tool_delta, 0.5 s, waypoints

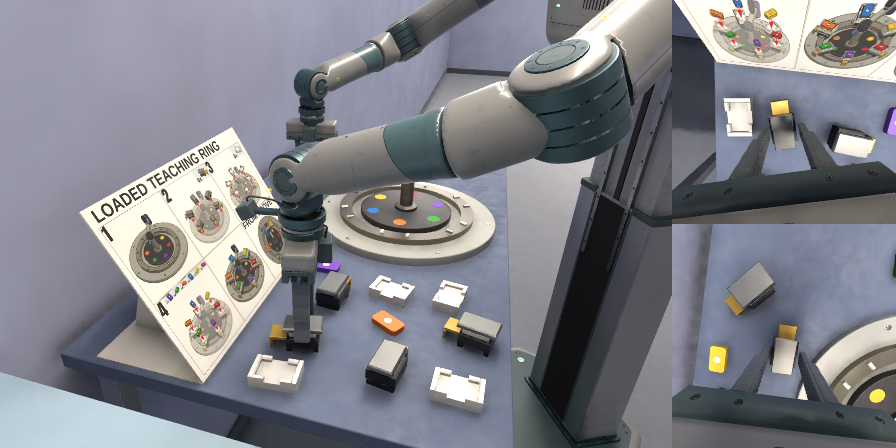R -58 503 1228, 0 100 0, 99 0 -17, 54. L -45 502 619, 0 100 0, 4 0 100, 54. Base. Camera 546, 1 46 89, 100 -1 0

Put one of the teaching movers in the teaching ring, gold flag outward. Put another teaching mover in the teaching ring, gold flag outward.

R500500501500500501475 L500500500500500500475
